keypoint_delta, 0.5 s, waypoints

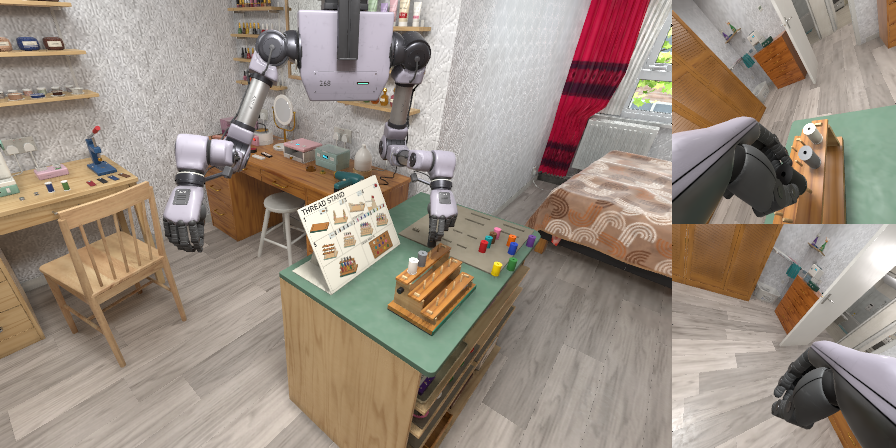R -319 452 687, 0 100 0, -1 0 -100, 3, tips 15 37 125, 21 56 125, 5 55 125, -12 57 122, -30 57 109. L 310 553 918, 0 100 0, 7 0 100, 22, tips 15 -28 124, 22 -65 125, 5 -65 125, -12 -41 60, -27 -39 54. Base. Camera 1510, 1 49 87, 100 -2 0

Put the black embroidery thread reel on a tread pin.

R500500499499500505499500496t500500500i500499500m500501501r500500500l500501500 L500510500499500485501500515t501496499i500503499m500501500r500499500l500499499 B500500500
